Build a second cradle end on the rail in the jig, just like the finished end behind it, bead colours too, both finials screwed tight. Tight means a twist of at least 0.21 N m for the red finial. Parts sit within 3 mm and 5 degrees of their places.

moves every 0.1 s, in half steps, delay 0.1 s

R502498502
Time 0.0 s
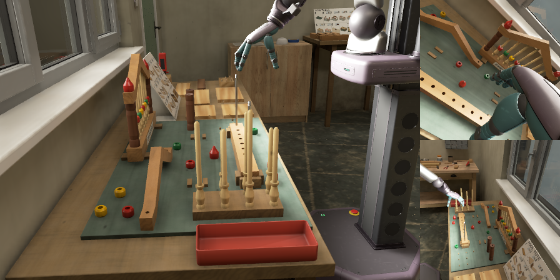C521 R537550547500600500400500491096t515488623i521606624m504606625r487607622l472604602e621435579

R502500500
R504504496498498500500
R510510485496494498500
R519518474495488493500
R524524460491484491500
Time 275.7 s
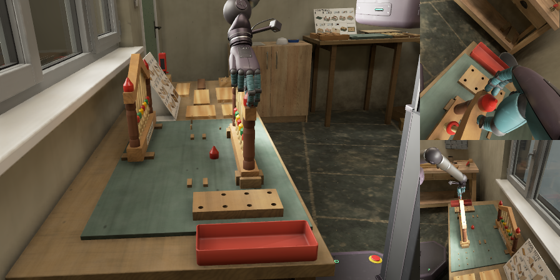C521 R525561493499600510511510401045t515517624i523576626m506578625r490541560l478539554e564450564

R500498498500496500500r500500502l501500502
R502498500500468500500r500500502l501500502
R502498500500434502500r500500502
R504500500500400502500l500500502
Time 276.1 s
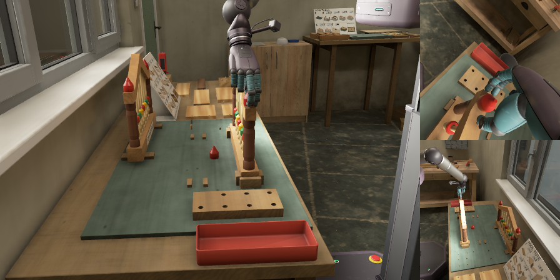C521 R525561493499600510516510402045t515517624i523577626m506577625r490541565l479539557e564451564

R502498500500378500500r500500501
R504498500500366500500l500500502
R504498500502362500500
R504498502502360500500
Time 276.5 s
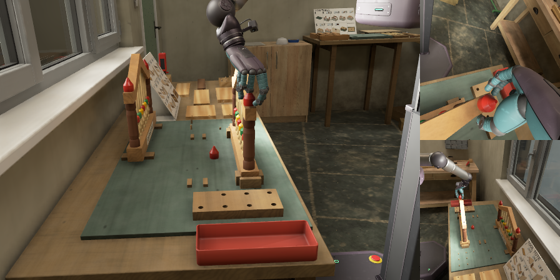C521 R525561493492599506573510432045t515517624i523577626m506577625r490541566l478539559e557458559

R504498502502360500500
R502498502502360500500
R502498502502362500500
R500498502502362500500
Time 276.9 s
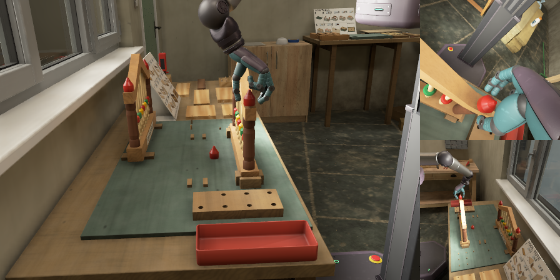C521 R525561493489599498599511509045t515517624i523577626m506577625r490540566l478539560e548458546

R500498502502362500500e480476449
R500498504502360500500
R502498502502360500500
R500498502502360502500
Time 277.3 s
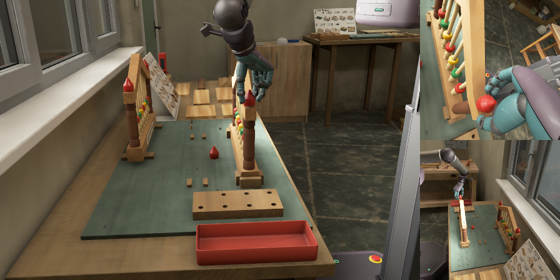C521 R525561493493599492568511572045t515517624i523577626m506577625r490540566l478539560e544454537

R502498500500362502500e508458492
R500498500500362502500
R500498500500362500500
R500498500500362500500e527454521
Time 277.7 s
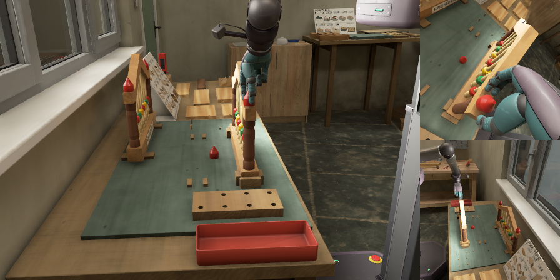C521 R525561493502599489481511598045t515517624i523577626m506577625r490540566l478539560e545447535

R500498498500362500500
R502498496500362502500e540456544
R502498498498364502500
R504498500498376502500e546466548
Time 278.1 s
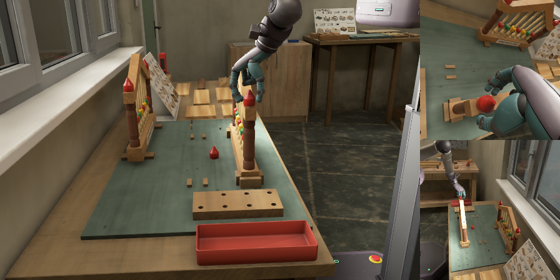C521 R524561492509599495415511552045t515517624i523577626m506577625r490540566l478539560e550438539

R506498502498394500500t500505500i500494499m500495500
R506498502500432500500
Rt500505500i500494500m500495500
R500500502498492500500t500505500i500496500m500495500
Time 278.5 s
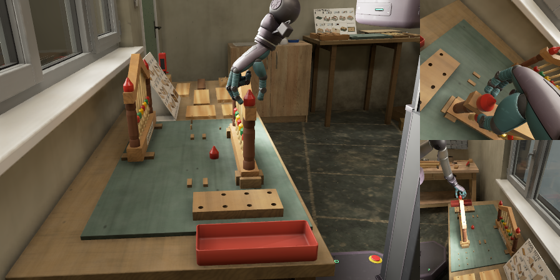C521 R525561492511599501401511493040t515519625i523573625m506574625r490540566l478539560e557433545

Rt500504500i500496500m500495500
Rt500504500i500495500m500495500
Rt500505500m500495500
Rt500505500i500501500m500495500
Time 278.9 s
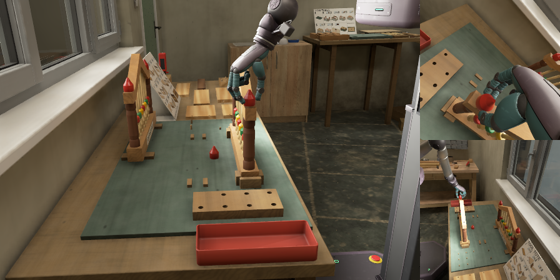C521 R525561493511599501402511485028t515525625i523568625m506567625r490540566l478539560e557432546

Rt500500499m500498500
Rt500508498i500495499m500497499r500500499l501500499
Rt501514496i499491498m500494497r500500497l501500497
Rt501510498i500494499m500496498
Rt501511498i499494499m500496498r500500497l501500497
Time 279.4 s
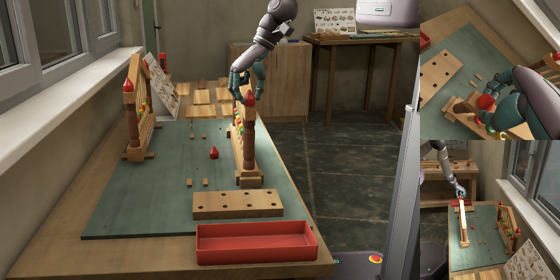C521 R525561493511599501402511485024t515527624i524566625m506565625r490540565l479539559e558432546

Rt501513497i499493498m499495498r500500497l501500497
R502498500500504500500t501514496m499494498
R502498500500532500500i499492498r500500497l500500498e490512494
R502500500500566500500t501514496l500500498
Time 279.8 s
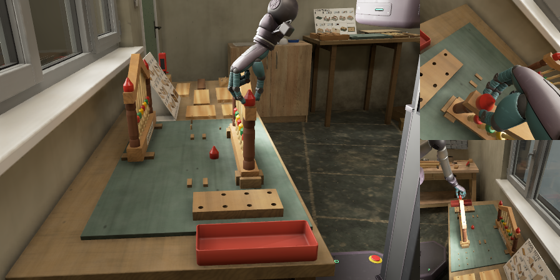C521 R525561493511599501402511486023t515527624i524566625m506564625r490540561l479539555e557432546

R502500502500600500500r500501497l500501498e465532470
R502500502502622500500t503517496i499492498m500493498r500501497l500501498
R502500504502634500500t504519495i499491498m500492497e454546454
R504500504502638498500t504520494i498490497r500501498l500501499
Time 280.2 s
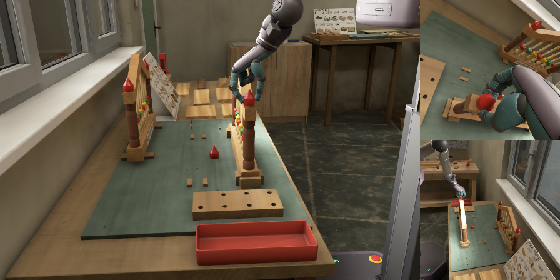C521 R525561493510599495407511534023t514527624i524566625m506564625r490541558l479540553e553437542

R504500502502640498500
R504500502502640498500r500501499l500501499e467552470
R504500502502640498500r499501499l500501499
R506500502500640498500
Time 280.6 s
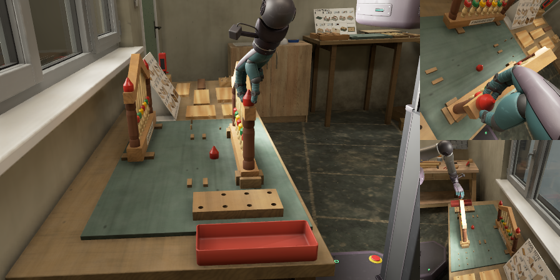C521 R525561493505599490453511588022t514527624i524565625m506564625r490542557l478541551e546445535

R506500502500640500500e491550512
R504500502500640500500
R504500502500640500500
R502500502500642498500
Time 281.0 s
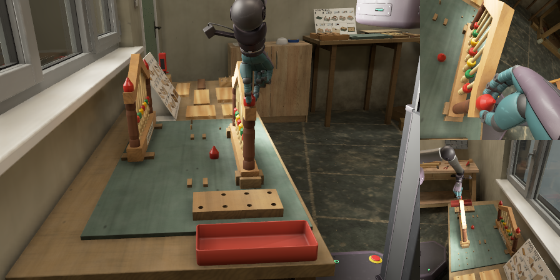C521 R525561493495599491543511590022t514527624i524565625m506564625r489542556l478542551e544453536

R502500502498642498500t506521494r500501500
R504500502498640500500
R502498502500640500500
R502498502500640500500e543516574
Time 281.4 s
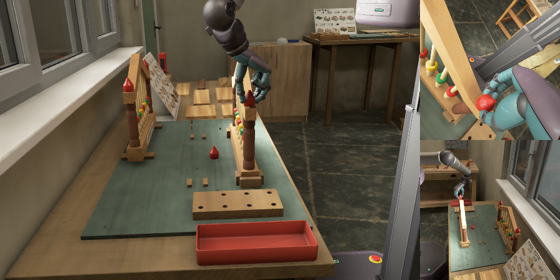C521 R525561492491599496592510538022t514527624i524565625m506563625r490543556l478542551e546459543

R500498502500642500500
R500500502498640500500
R500500502498640500500
R500500502498638500500
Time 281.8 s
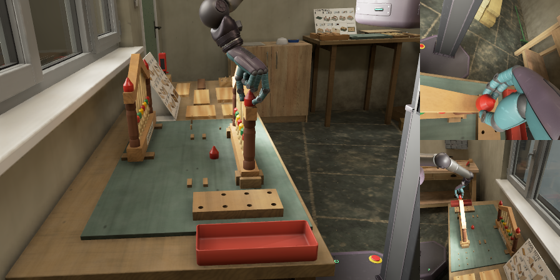C521 R525561492491599506585510449022t515527624i524565625m506564625r490543556l478542551e554460555

R500500504500628500500
R500500504500608500500t503515496i499493498m500495498
R500500504500572502500t501505499i500497499m500498499
Rt500499500i500501500m500501500
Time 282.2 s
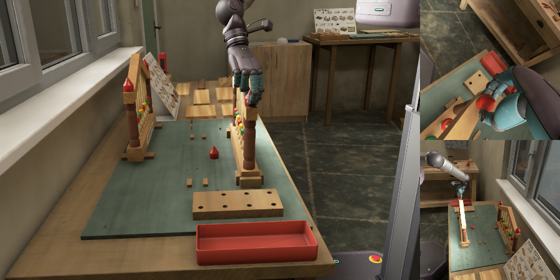C521 R525561492497599510533510406022t515528624i524566625m506564625r490543556l478542551e563455565

Rt500496500i500503500m500503500
Rt500495500i500505500m500505500
Rt501490500i500510500m500511500r500498503l500499504
Rt500493500i500507500m501511500r500497504l500499503
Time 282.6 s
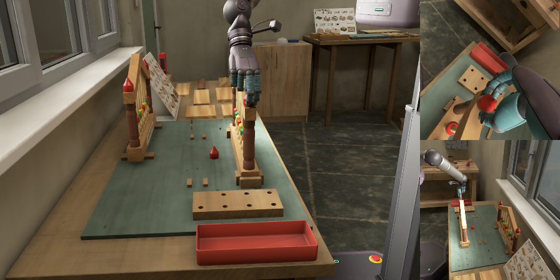C521 R525561493499600510511510401030t515524624i524569625m506568625r490543556l478542551e565452566

R502498500500500500500m501506500r500498507l501498506
Rl500500503
Rr500499503l500501503
R502498500500496500500r500500502l500500502
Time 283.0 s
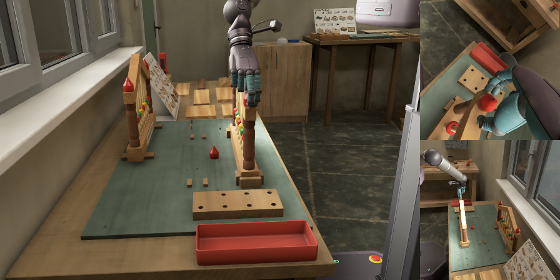C521 R525561493499600510511510401045t515517624i524576625m507577625r490540563l478540556e565452566

R502498500500468500500r500500502
R502498500500434500500
R502500498500400500500r500500502l501500501
R504500500500378500500l501500501
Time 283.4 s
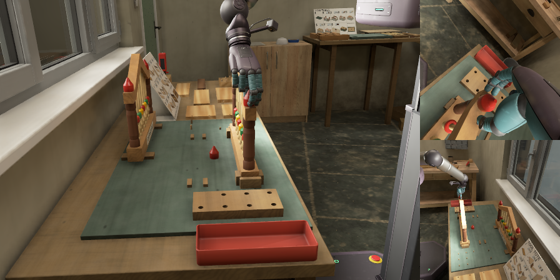C521 R525561493497600510527510404045t515517624i524576625m507577625r490540565l478540558e564455565

R504500500500366500500
R504500500500362500500l500499501
R504500502500360500500
R504500502502360500500
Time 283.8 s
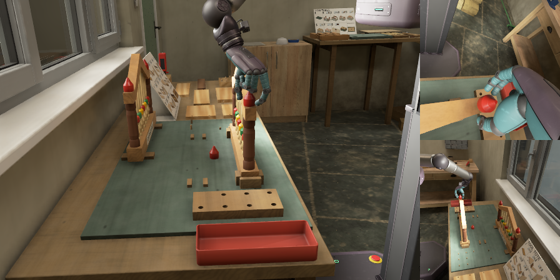C521 R525561493491599505585510449045t515517624i524576625m507577625r490540566l479540559e555461557

R502500504502360500500
R502498504502360500500
R500498504502360500500
R500498502502360502500
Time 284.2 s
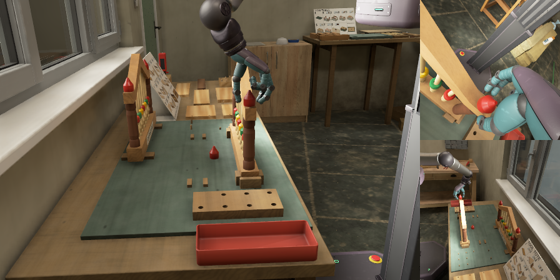C521 R525561493490599496595510529045t515517624i524576625m507577625r490540566l478539560e547459544

R500498500502362502500e488468461
R500498500502362502500
R500498500502362500500
R500498500500360500500i500501500
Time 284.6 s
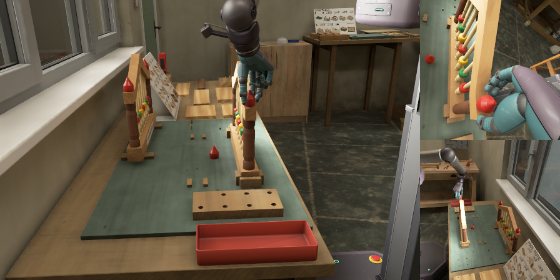C521 R525561493495599490543511590045t515517624i524576625m507577625r490540566l478539560e544454537

R500498500500362500500e514454503
R502498500500362502500
R502498500500362502500e529454527
R502498500500362502500
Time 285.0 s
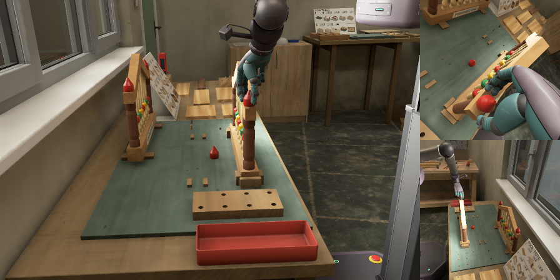C521 R524561493503599490471511595045t515517624i524576625m507577625r490540566l478539560e546446536

R502498500500362500500e542454544
R504498500500364500500
R504498498498376500500
R504500498498394502500t500505500i500495500m500496500
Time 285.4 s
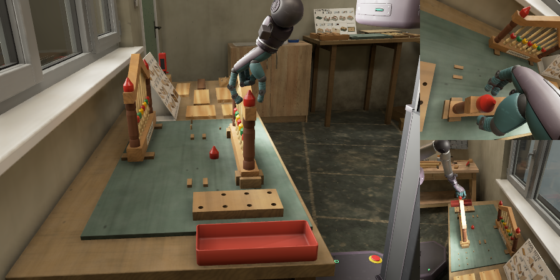C521 R525561493510599497406511533045t515517624i524576625m507577625r490540566l478539560e552438542

R504500500498432502500
R504500500t500505500m500496500e513496517
Rt500505500i500496500m500496500e506502510
Rt500504500i500496500m500496500
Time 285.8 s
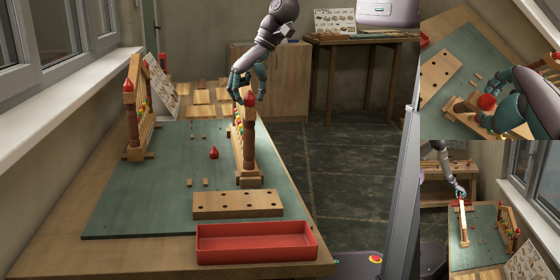C521 R525561493510599502402510485036t515521624i524572625m507573625r490540566l478539560e557433546

R500498500500500500500t500504500i500496500m500496500
Rt500505500i500496500m500496500
Ri500495500m500496500
Rt500502500i499500500m500496500
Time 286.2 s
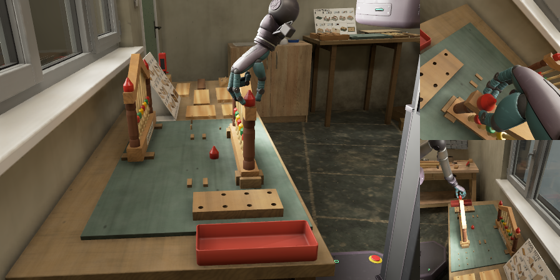C521 R525561492510599501402510485027t515526625i524568625m507568625r490540566l478539560e557434547

Rt500504499i499498500m500499500
Rt501512496i499495498m499496498r500500498l501500498
Rt502519494i499490497m499493497r500500497
Rt502520494i499490497m499492497l501501497
Rm500492497r500500497
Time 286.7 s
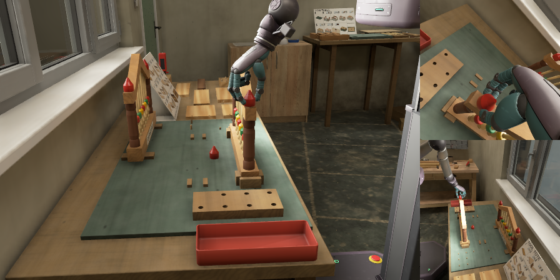C521 R525561492510599501402510485023t515528624i523567625m506566625r490540565l479539558e557434547

Rr500500497l501500497
Rr500500497l500500498
Rr500500497l500500498
Rr500501497l500500498
